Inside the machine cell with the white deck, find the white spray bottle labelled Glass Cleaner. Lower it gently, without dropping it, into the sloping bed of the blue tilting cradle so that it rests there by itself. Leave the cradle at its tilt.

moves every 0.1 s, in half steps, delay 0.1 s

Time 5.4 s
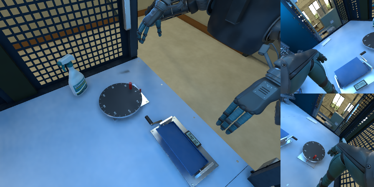C550 R511611435499600500415499447096t515488623i521606624m504606625r487607622e520621516 L570603312500600500585500553096t515512623i521394624m504394625r487393622e643628328

hold
L495506509499502504500e511504500
L488516521497504509500e530510500
L480530537494508517500e551518501
L473542552491510524500e562530510
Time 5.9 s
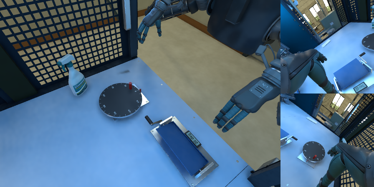C550 R511611435499600500415499447096t515488623i521606624m504606625r487607622e520621516 L567606316494600498586506551096t515512623i521394624m504394625r487393622e648630328

L469550561490512528500e557546525
L467550567489514530500
L465552568488514532500
L465552566488514532500
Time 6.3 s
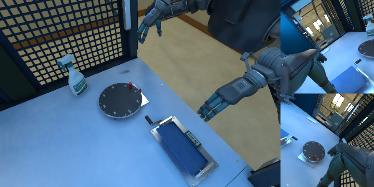C550 R511611435499600500415499447096t515488623i521606624m504606625r487607622e520621516 L559616329473596491587528541096t515512623i521394624m504394625r487393622e658640335

L466554564487514529500
L464554564487514529500
L463554565488514532500
L463554565488514532500
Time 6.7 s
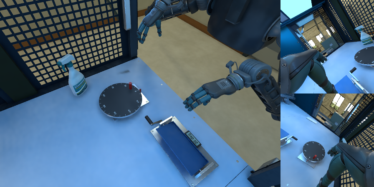C550 R511611435499600500415499447096t515488623i521606624m504606625r487607622e520621516 L551627342452587486582550529096t515512623i521394624m504394625r487393622e667651347

L464552564489514530500
L465550560490512528500
L471542549491510524500
L480532537493508519500
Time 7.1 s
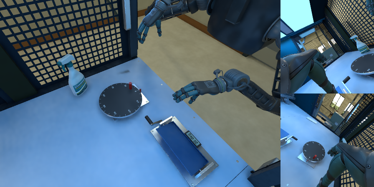C550 R511611435499600500415499447096t515488623i521606624m504606625r487607622e520621516 L543637354435575485572566518096t515512623i521394624m504394625r487393622e673659361

L487518523496506511500
hold
L497502501
L500500500500500500500
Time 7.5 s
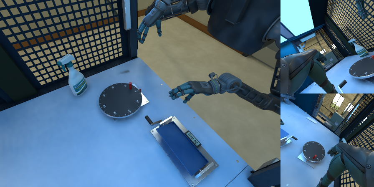C550 R511611435499600500415499447096t515488623i521606624m504606625r487607622e520621516 L541640357431571485569570515096t515512623i521394624m504394625r487393622e674660364

L500500500
hold
B500504505
B500513519
B500525538
B501537554
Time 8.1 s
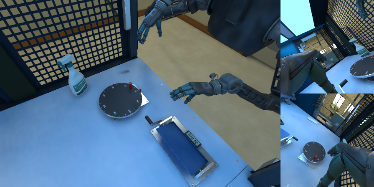C550 R513611429499600500417499444096t515488623i521606624m504606625r487607622e520621507 L546640352432571483569570517096t515512623i521394624m504394625r487393622e681660362

B502544564
B504546567
B506542562
B507533551
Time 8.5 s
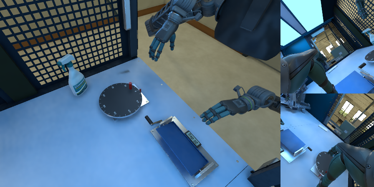C550 R527611396499600500427499432096t515488623i521606624m504606625r487607622e521621478 L572639325435571473565570528096t515512623i521394624m504394625r487393622e701660357

B505522534
B502509516
hold
hold
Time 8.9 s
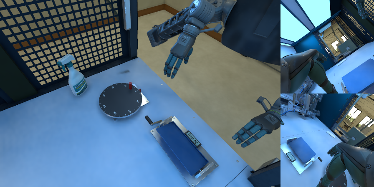C550 R539611374499600500434499424096t515488623i521606624m504606625r487607622e523621455 L590639308439571466562570534096t515512623i521394624m504394625r487393622e715660355

hold
hold
hold
hold
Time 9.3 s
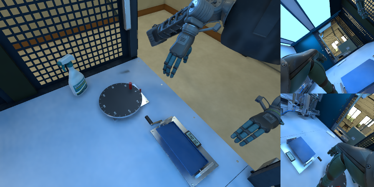C550 R538611375499600500434499425096t515488623i521606624m504606625r487607622e522621456 L589639310439571466562570534096t515512623i521394624m504394625r487393622e714660355

hold
hold
hold
Rt500497499i500504498m500502499
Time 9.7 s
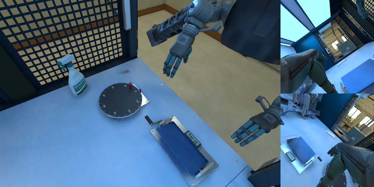C550 R538611375499600500434499425096t515488623i521606624m504606625r487607622e522621456 L589639310439571466562570535096t515512623i521394624m504394625r487393622e714660355

Rt500489495i500513494m500508496r500505498
Rt500482490i500517490m500513492r500511493
Rt500481487i500521485m500519486r500520486
Rt501486488i500515487m500514489r500515488
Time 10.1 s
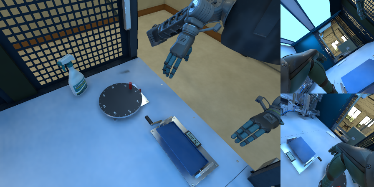C550 R538611375499600500434499425096t515472614i521621617m504619618r487617615e522621456 L589639310439571466562570535096t515512623i521394624m504394625r487393622e714660355

Rm500510492r500509493
Rt502496496m500506496r500507494
Rt499498498m500503497r500505496
R497502501t499503503i500494505m500495504r500496503
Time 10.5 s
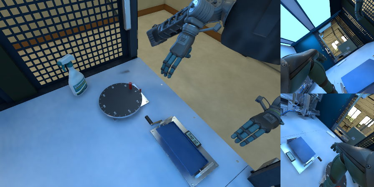C550 R538611375499600500434499425096t516464607i521630607m504630609r487630605e522621456 L589639310439571466562570535096t515512623i521394624m504394625r487393622e714660355

R480506503502498505500t499504504m500494504r500496504e492484523
R459512506507498509500i500494505m500495504r500496504e482464544
R432520511510498514500t500504503i500497502m500497502r500498502e480450567
R415528516513496517500t500504503i500498501e487460572
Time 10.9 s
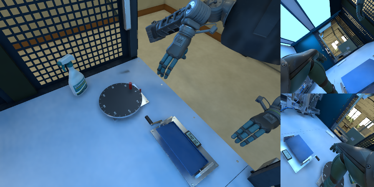C550 R532613376495600503435499424096t515467610i521624613m504624613r487625609e521618461 L589639310438571466562570535096t515512623i521394624m504394625r487393622e714660355

R405532516514494520500t500503501i500497502
R403534516513494522500t500499500i500500501m500500501
R400532517513494522500t500501500i500499500
R400532517515494523500t500506504i500496502m500498501
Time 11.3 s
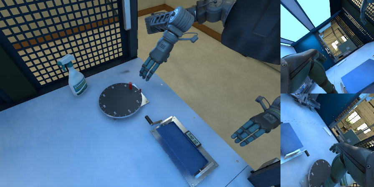C550 R509620381478597513439497421096t515470612i521622614m504623615r487624611e519611475 L589639310438571466562570535096t515512623i521394624m504394625r487393622e714660355

R400532517515496523500t499500500i500499500m500499500
R400534517513496522500t500502501i500498501m500498500
R402534518513494522500t500504502i500497501m500498501
R401534519513494522500t500499500i500503499m500501500
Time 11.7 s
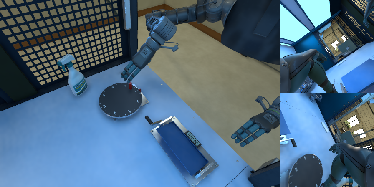C550 R490626384465591522442497419096t515472614i521619615m504621615r487624611e520610479 L589639310438571466562570535096t515512623i521394624m504394625r487393622e714660355

R400534517513494522500t500498499
R400534517513496522500i500504498
R400534517515496523500
R400534517515494523500
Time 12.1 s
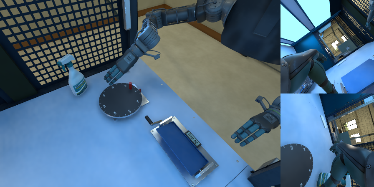C550 R469633389451582529445497416096t515472614i521622614m504622615r487624611e520610482 L589639310438571466562570535096t515512623i521394624m504394625r487393622e714660355

R400536517513494522500
R400536517513494522500
R401540519513494522500
R403542520513494522500
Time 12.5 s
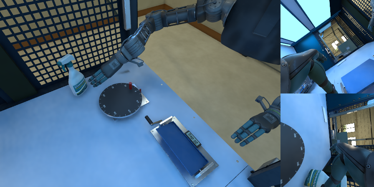C550 R448639393438570536449498414096t515471613i521622613m504622615r487624611e520611481 L589639310439571466562570535096t515512623i521394624m504394625r487393622e714660355

R406550523511496521500
R410554525510496519500
R415560529509496516500
R424560528508496513500
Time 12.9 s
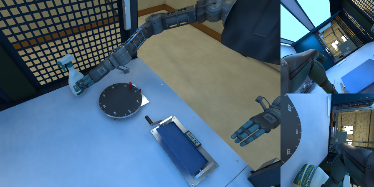C550 R426650399427556539452500412096t515471613i521622613m504622615r487624611e521615477 L589639310439571466562570535096t515512623i521394624m504394625r487393622e714660355

R440554525507498511500
R457542518504498508500
R478524509501498504500
R492510504
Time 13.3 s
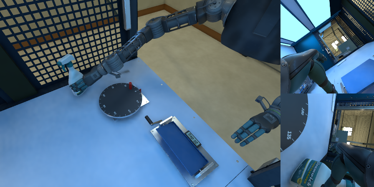C550 R416659403424550540453501411096t515471613i521622613m504622615r487624611e521618473 L589639310439571466562570535096t515512623i521394624m504394625r487393622e714660355

hold
hold
R496508516502496501500
R491520531502492501500
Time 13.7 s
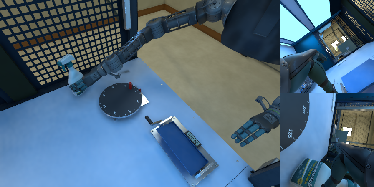C550 R416659404423550540454500411096t515471613i521622613m504622615r487624611e522619473 L589639310439571466562570535096t515512623i521394624m504394625r487393622e714660355

R479528539502492501500
R467530533500494500500
R459532525
R456530520
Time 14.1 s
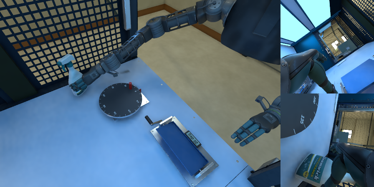C550 R411665411421550537458501409096t515471613i521622613m504622615r487624611e522619476 L589639310439571466562570535096t515512623i521394624m504394625r487393622e714660355

R460528517
R467520516
R482512508
hold
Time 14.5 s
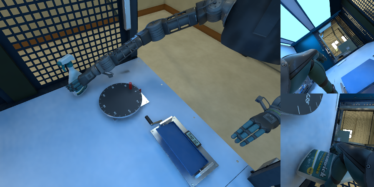C550 R403670414421550536459501409096t515471613i521622613m504622615r487624611e522620468 L589639310439571466562570535096t515512623i521394624m504394625r487393622e714660355

hold
R500500500
Rt500504503i500495504m500495504r500495504
Rt500505504
Rt500505503i500495504m500495504r500495504
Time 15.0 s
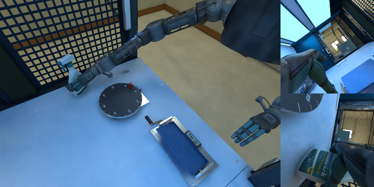C550 R403670415421550536459501409096t515474615i521619616m504619618r488620613e522620468 L589639310438571466562570535096t515512623i521394624m504394625r487393622e714660355

Ri500494504m500495504r500495504
Rt500501500i500494504m500495503r500494504
Rt500501501i500494504m500494504r500494504
Rt500503501i500494503m500494503r500493503
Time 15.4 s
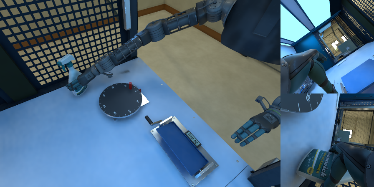C550 R403670414421550536459501409096t515477617i521612621m504613622r488614618e522620468 L589639310439571466562570535096t515512623i521394624m504394625r487393622e714660355

Rt500504502i500493504m500494503r500494503
Rt500504502i500493503m500494502r500494503
Rt500503502m500495501r500496502
Rt500504503i500501500m500495501r500495501
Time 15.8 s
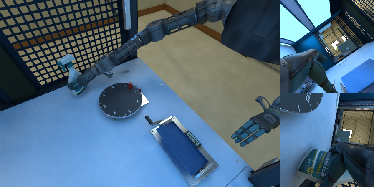C550 R403670414421550536459501409096t515481619i521607624m504607625r488607621e522620468 L589639310439571466562570535096t515512623i521394624m504394625r487393622e714660355

Rt500505503m500494500r500495500
Rt500505502m500499500r500496500
Rt500507503r500501500
hold
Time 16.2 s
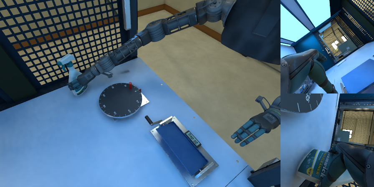C550 R403670414421550536459501409096t515487623i521608623m504604625r488603622e522620468 L589639310438571466562570535096t515512623i521394624m504394625r487393622e714660355

Rr500501500
Rt500503501i500494502m500497501
Rt500516503i500487504m500492501r500498500
Rt501530504i500481505m500488501r500496501
Rt501534503i499481504m500488501r500495501
Rt501536503i499478504m500484500
hold
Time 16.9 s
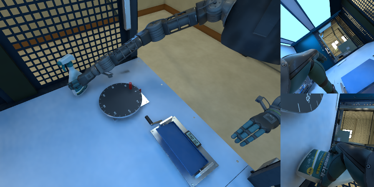C550 R403670414421550536459501409096t515491624i521604624m504603625r487602622e522620468 L589639310439571466562570535096t515512623i521394624m504394625r487393622e714660355

hold
R503486499498500499500
R503466497497498497500
R506436494495498496500
R509408488492498493500t495536503e488454540
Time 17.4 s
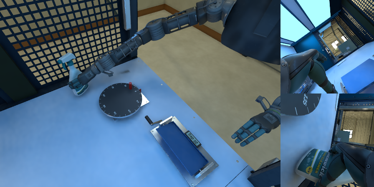C550 R404667414422551536459501409096t519491624i521604625m504603625r488601622e521619470 L590640310439571466562570535096t515512623i521394624m504394625r487393622e714660355

R518388481489498490500t493536503
R530386477488498485500
R550400463485496482500
R566420452483496481500t493536502i499480504m500486500r501497500
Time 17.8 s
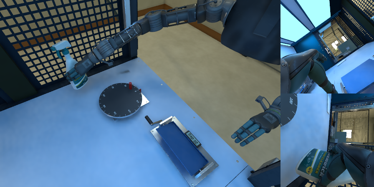C550 R409647411426560531460498409096t518490624i521604625m504603625r487602622e519610478 L590639310438571466562570535096t515512623i521394624m504394625r487393622e714660355

R581448440483496481500
R589472437482498479500
R592488435482498479500
R592490435482498479500m501485500r501495501
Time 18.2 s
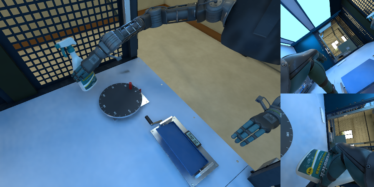C550 R427639398436573521461492408096t515491624i522604625m504603625r488602622e519606482 L590639310439571466562570535096t515512623i521394624m504394625r487393622e714660355

R592492435484496479500e500500500
R592494434483496481500e499502496
R590494435483498481500e500504494
R590494435482498479500
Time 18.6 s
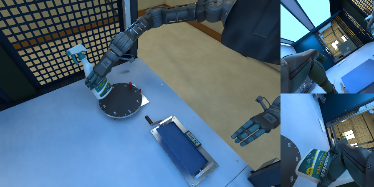C550 R448640383448585509461486409096t515491624i522604625m505603625r488602622e519607482 L590639310439571466562570535096t515512623i521394624m504394625r487393622e714660355

R589494437482498479500
R591494437483496481500t498536503i499481504m500485500r500495501
R592496435483496481500
R590496435484498479500
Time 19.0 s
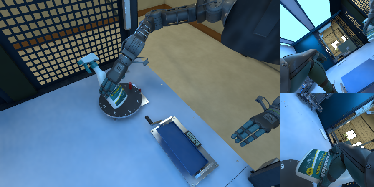C550 R468640369461592497461481410096t515490624i522604625m505603625r488602622e520610479 L590640310439571466562570535096t515512623i521394624m504394625r487393622e714660355

R590496435484498479500
R589494437483498481500e501518473
R589494437483496481500e502518471
R589496437484496479500e503522467
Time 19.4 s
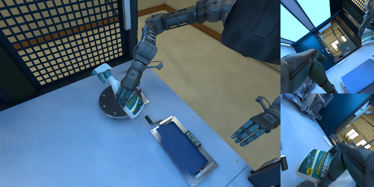C550 R485641357473595487459477412096t515490624i522604625m505603625r488602622e520614474 L590640310439571466562570535096t515512623i521394624m504394625r487393622e714660355

R589496437482496479500e507528462
R591498437482498481500t500536504i498482504m500485501e510530461
R589498437483498481500e512530455
R589498437483498481500e515532454
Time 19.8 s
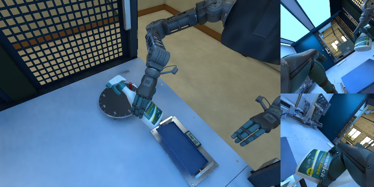C550 R504641344487596475457472414096t515490624i521604625m504603625r488602622e521619467 L590639310439571466562570535096t515512623i521394624m504394625r487393622e714660355

R589496437483498481500e517532453
R589498437484496479500e522534452
R589502437484496479500e524536451
R586510438483498481500e530540453
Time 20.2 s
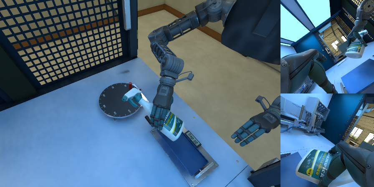C550 R523642330502593464455469416096t515489623i521604625m504602626r488602622e525626457 L589640310439571466562570535096t515512623i521394624m504394625r487393622e714660355

R581530442485498484500e536544460
R572552448487498484500e541548468
R557566459490498488500e540546478
R541568470492500493500e535540487
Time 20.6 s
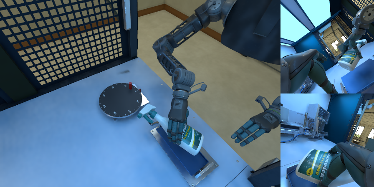C550 R540650318514588455452466419096t514489623i521604625m504602626r487602622e532635448 L589640310439571466562570535096t515512623i521394624m504394625r487393622e714660355

R522552480495500496500e525528494
R512536490497500497500t501538504i499483504m500486500e518518498
R506514494e509508499
Re502502501
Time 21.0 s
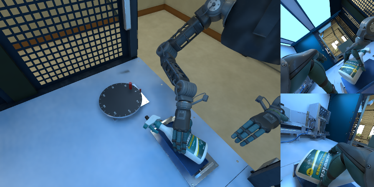C550 R546661314517586452451465420096t514489623i521604625m503602626r487601622e539642446 L589639310439571466562570535096t515512623i521394624m504394625r487393622e714660355

R498494499
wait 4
R496494499
hold
hold
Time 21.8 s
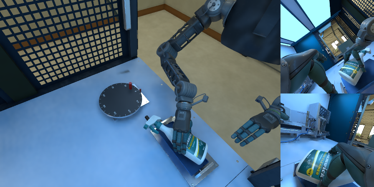C550 R545661314517586452451465420096t515489623i521604625m503602626r487601622e539642446 L590640310439571466562570535096t515512623i521394624m504394625r487393622e714660355

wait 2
R498498499t502538504i499484504
R497502501
R497506501
R497506501
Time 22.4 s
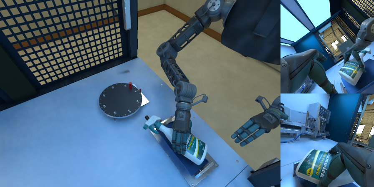C550 R545662314517586452451465420096t515489623i520604625m503602626r487601622e539643446 L589640310439571466562570535096t515512623i521394624m504394625r487393622e714660355

R498504499
R498502499
R498504499501500503500
R498504499
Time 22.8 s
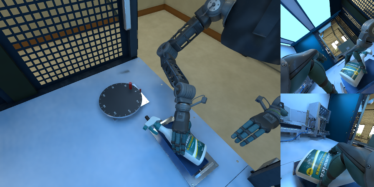C550 R545664314517586452451465420096t515489623i520604625m503602626r487601622e539643447 L589640310439571466562570535096t515512623i521394624m504394625r487393622e714660355

R498504499
R498504499t500538504m502487500
R498504499
R498502499
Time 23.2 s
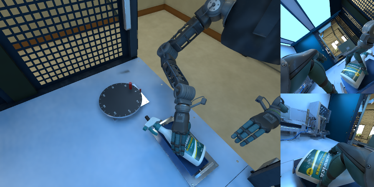C550 R545666314516586452452465420096t515489623i520604625m503602626r487601622e540644447 L589640310439571466562570535096t515512623i521394624m504394625r487393622e714660355

R498502499
R498502499
R500502500
R500502500
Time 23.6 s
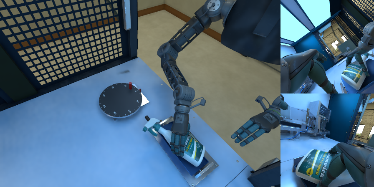C550 R545667314516586452452465420096t515489623i521604625m504602626r487601622e540644447 L589640310439571466562570535096t515512623i521394624m504394625r487393622e714660355

R498502499
R498496499
hold
Ri498485504r501495501
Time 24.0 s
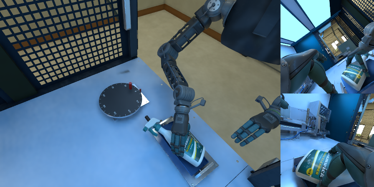C550 R545668314516586452452465420096t515489623i521604625m504602626r488601622e540644447 L589640310439571466562570535096t515512623i521394624m504394625r487393622e714660355

R497496501
hold
hold
R497498501
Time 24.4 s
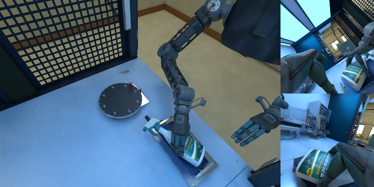C550 R545668314516586452452465420096t515489623i521605625m504602626r488601622e540644447 L590640310439571466562570535096t515512623i521394624m504394625r487393622e714660355

R497500501
hold
Rt499539504
hold
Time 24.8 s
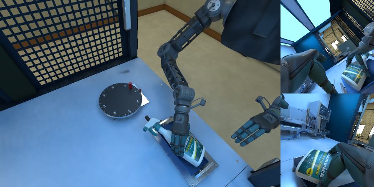C550 R545668314516586452452465420096t515489623i521605625m504602626r488601622e540644447 L590639310439571466562570535096t515512623i521394624m504394625r487393622e714660355

hold
hold
R500498500
R502500501
